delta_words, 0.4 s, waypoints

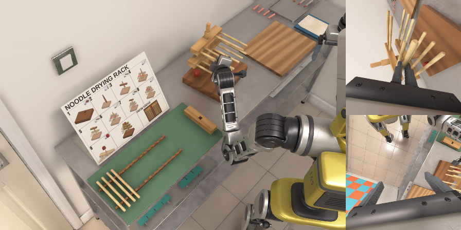R 546 809 829, 0 100 0, -99 0 17, 110. L 198 1044 1053, -3 41 91, -30 87 -40, 9. Base. Camera 1253, 0 81 59, 100 0 0

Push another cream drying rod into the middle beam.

R right 0 L left 8 down 2 away 4 ccw 1 close 9 B500500500
